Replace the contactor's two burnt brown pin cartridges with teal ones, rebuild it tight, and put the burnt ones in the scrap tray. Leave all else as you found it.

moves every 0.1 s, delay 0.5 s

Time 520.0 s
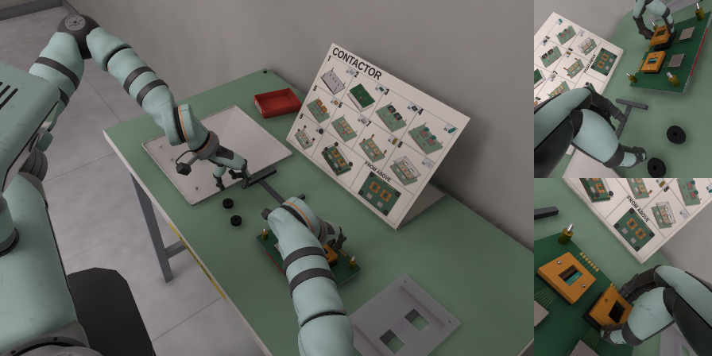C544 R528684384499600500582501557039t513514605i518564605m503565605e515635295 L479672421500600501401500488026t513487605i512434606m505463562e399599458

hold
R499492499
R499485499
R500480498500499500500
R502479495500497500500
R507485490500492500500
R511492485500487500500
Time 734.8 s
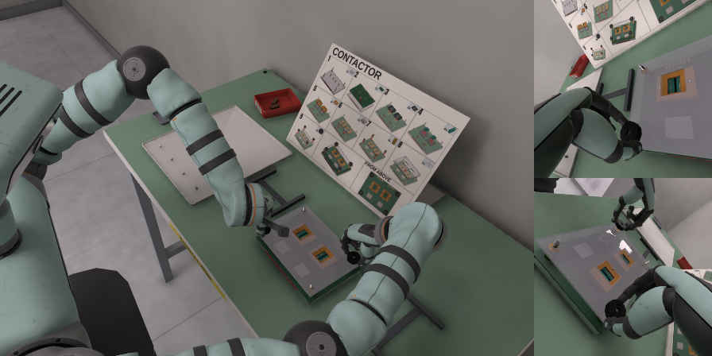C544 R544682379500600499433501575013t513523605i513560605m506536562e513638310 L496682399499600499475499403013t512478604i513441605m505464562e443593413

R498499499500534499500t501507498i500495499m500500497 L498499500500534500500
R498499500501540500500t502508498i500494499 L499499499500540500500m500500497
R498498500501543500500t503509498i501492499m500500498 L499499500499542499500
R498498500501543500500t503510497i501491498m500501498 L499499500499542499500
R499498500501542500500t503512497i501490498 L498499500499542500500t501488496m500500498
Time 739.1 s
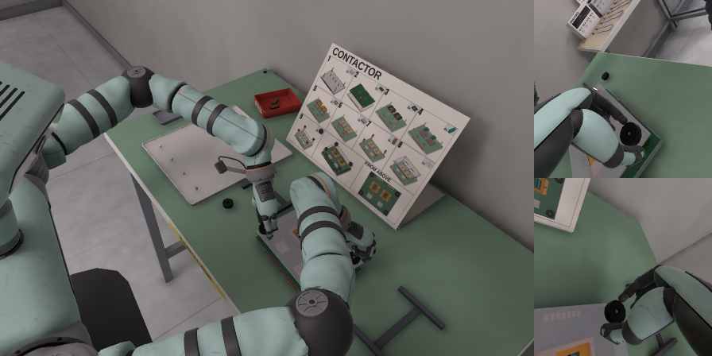C544 R543682379500600500599500485022t513515604i513563605m506537562e513621310 L497682398500600500457500590023t512485604i512436605m506463561e425624452

R499498500501462501500 L499498499500462500500
R499499500500460501500 L500498500500459499500
R500499500500458500500 L500498500501457499500
R500499499501457500500 L500498499501457500500
R500498499501457501500 L499498499501457500500e524486463
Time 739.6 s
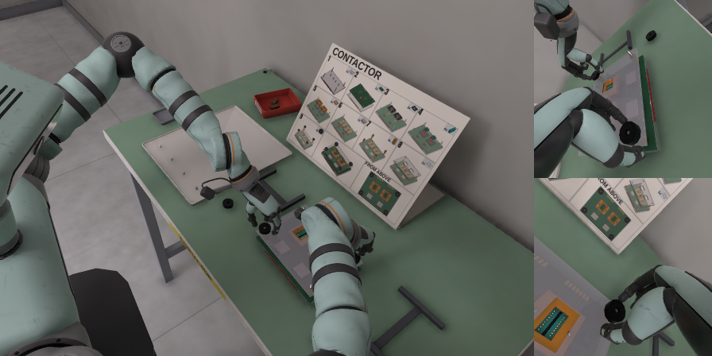C544 R543682379500600499584500555022t513515604i513564605m506537562e515626293 L497682399499600501408499539023t512485604i512436606m505463562e423602447

R499498500500457501500 L499499499501457500500
R499498500500457500500 L499498500501457501500
R498499500500458500500 L499498500501457501500
R497498501500463500500 L499498500501462501500
R497498501500472500500 L498498499501472501500
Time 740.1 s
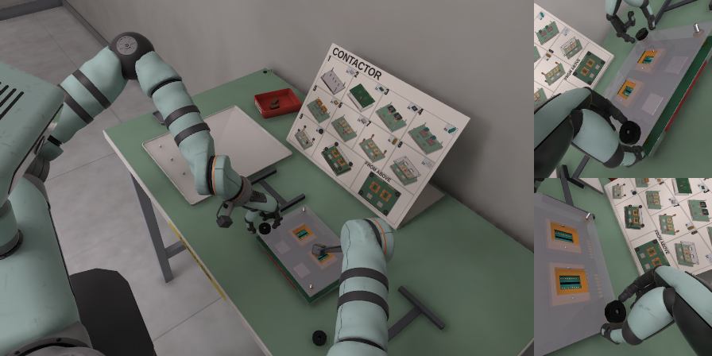C544 R544682379501600499521501598022t513515604i513564605m506537562e515632288 L497682399499600499407499463023t512485604i512436606m505463562e431599438

R497498500499483499500 L497499499501483500500
R498498500499493499500
hold
L499498499500500501500
hold
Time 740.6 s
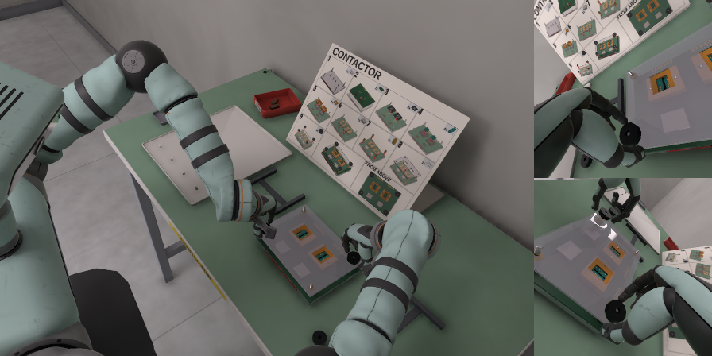C544 R544682379500600500446500584022t513515604i513564605m506537562e514639303 L497682399499600499461499408023t512485604i512436606m505463562e441593417

R498498499
hold
hold
hold
hold
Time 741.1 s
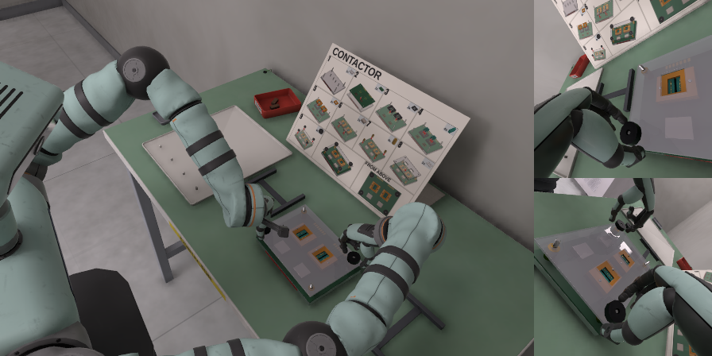C544 R544682380500600500433500574022t513515604i513564605m506537562e513638310 L497682399499600500475500403023t512485604i512436606m505463562e443593412

L498499501
hold
L498498501
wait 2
Rt500503500i500498500 Lt500498501i500504500
Rt500505500i500495500 Lt500495501i500506500
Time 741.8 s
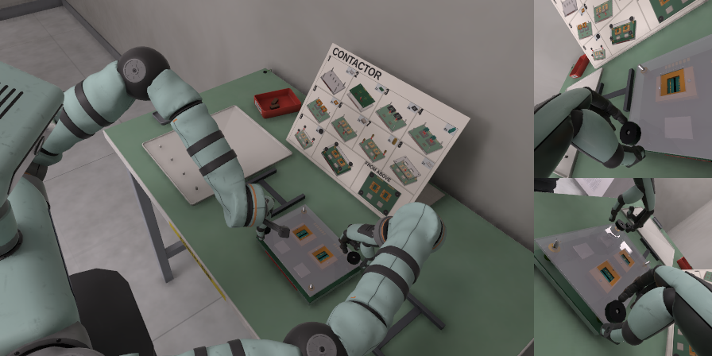C544 R544682379500600500433500575022t513515604i513564605m506537562e513638309 L497682399499600500475500403023t512485604i512436606m505463562e443593412

Rt500505500 Lt500495500i500506500
Rt500505500i500495500 Lt500494500i500506500
Rt500504500i500500501 Lt500494500i500506500
Rt500504500i500501500 Lt500495500i500501500
Rt499500500i500498500 Lt501497499i501505499
Rt500505499i501492498m500500499 Lt501492498i502511497m500500498
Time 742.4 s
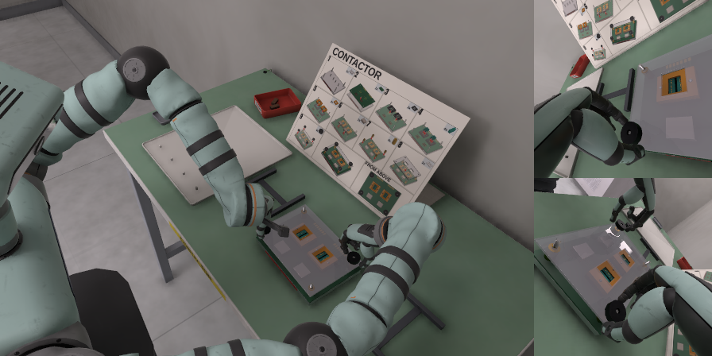C544 R544682379500600500433500575018t513518604i513561605m506537562e513638309 L496682399499600500475500403019t512483605i513440606m505463562e443593413

Rt500506498i501490498m500500497 Lt501488496i502516495m500500497
Rt501505499i501493499 Lt502487496
R498498500500502500500t500506499m500500497 L499498500500502500500t502486496i502515495m500500497
R498498500500510500500m500500497 L499498499500510500500i502515496
R498498499500520500500 L499498499500520499500m500500497
R498498499500531500500m500500497 L499498500499530499500
R498498500500539499500t502507498i500493498e504493465 L499499500499538500500
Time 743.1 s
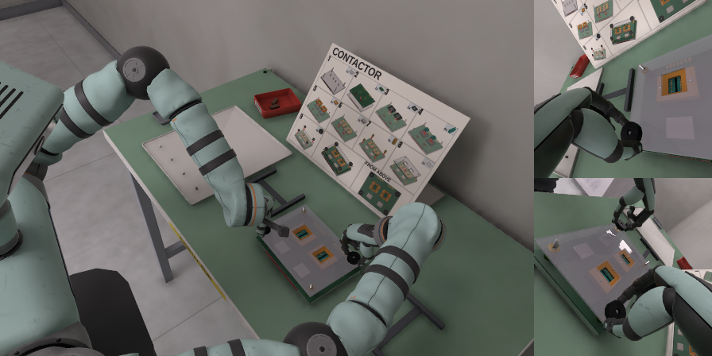C544 R544682379500600500433500575013t513522604i513558605m506537561e513638309 L496682399499600500475500403012t512478605i513444606m505463561e443593413

R499499500501542499500t503508498i501492498m500500498e502487468 L499499500500542500500m501500498
R499498500501542500500t503510498i501491498m500500498 L498499500500543500500
R499498499501542500500t502511497i501490497 L498499499499542500500
R498498500501543500500t502512497i501488497m500501498 L499499499499542500500t500487496m500500498
R498498500501543500500t502513496i501487496 L499499500499542500500
